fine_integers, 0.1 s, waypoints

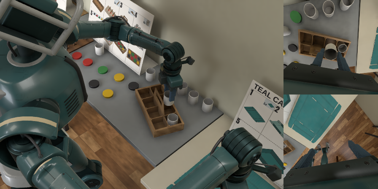R 500 -344 343, 0 0 -100, 0 -100 0, 110. L 456 202 132, 0 0 -100, 25 -97 0, 40. Base. Camera 269 -727 1124, 6 68 -73, 100 -8 1
50016,-34409,34318,-31413,17,1,11000,45601,20214,13171,-31152,-3886,35,4021,0,0,0

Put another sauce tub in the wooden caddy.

50021,-34449,34266,-31410,19,4,11000,45481,20341,10070,-31173,-3855,53,3709,-10,-30,3
